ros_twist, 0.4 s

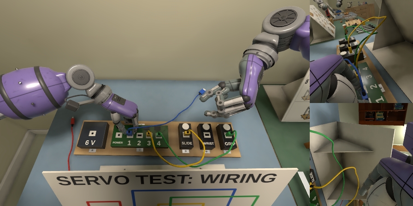R 315 -133 1033, -7 82 -57, -100 -9 0, 14, tips 15 27 124, 15 67 125, 6 43 74, -10 40 66. L 303 88 880, -41 -6 -91, -1 100 -6, 4, tips 15 -34 124, 15 -61 126, 7 -45 63, -10 -43 56. Base. Head 0 59. Camera 137 0 1340, 52 0 -86, 0 -100 0

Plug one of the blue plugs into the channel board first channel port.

right_twist: {linear: {x: 0.000, y: 0.000, z: 0.000}, angular: {x: 0.00, y: 0.00, z: 0.00}}
right_gripper: {position: 0.014}
right_thumb: {thumb_x: 0.000, thumb_y: 0.000, thumb_z: 0.000}
right_index: {index_x: 0.000, index_y: 0.000, index_z: 0.000}
right_middle: {middle_x: 0.000, middle_y: 0.000, middle_z: 0.000}
right_ring: {ring_x: 0.000, ring_y: 0.000, ring_z: 0.000}
left_twist: {linear: {x: -0.003, y: 0.006, z: -0.018}, angular: {x: -0.06, y: 0.00, z: -0.13}}
left_gripper: {position: 0.000}
left_thumb: {thumb_x: -0.002, thumb_y: 0.011, thumb_z: 0.009}
left_index: {index_x: -0.002, index_y: -0.010, index_z: 0.007}
left_middle: {middle_x: 0.000, middle_y: 0.000, middle_z: -0.005}
left_ring: {ring_x: 0.000, ring_y: -0.003, ring_z: -0.005}
cmd_vel: {linear: {x: 0.000, y: 0.000}, angular: {z: 0.000}}
head: {pan: 0.00, tilt: 0.00}
